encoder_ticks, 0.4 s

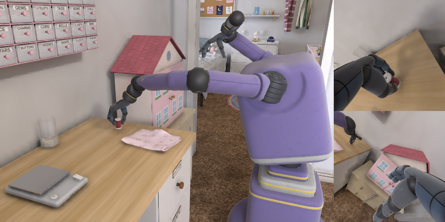R joints 135 8 -65 107 89 -115 97, 414 9 303, 0 0 -100, 100 0 0, 83, tips 17 -11 104, 26 92 107, 7 92 107. L joints -59 140 60 64 76 -56 61, 746 407 44, 0 2 -100, -88 -48 -1, 17, tips 17 -24 105, 26 -57 106, 7 -57 106. Torso joints 170. Camera 109 1411 507, 35 -88 -33, -93 -37 -1
3581,2137,1313,3260,3065,734,3150,83,17,-11,104,26,92,107,7,92,107,1376,3638,2731,2781,2910,1412,2740,17,17,-24,105,26,-57,106,7,-57,106,170

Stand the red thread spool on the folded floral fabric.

3581,2137,1313,3260,3065,734,3150,83,17,-11,104,26,92,107,7,92,107,1484,3533,2712,2960,2890,1346,2778,2,17,-29,104,26,-52,105,7,-55,106,170
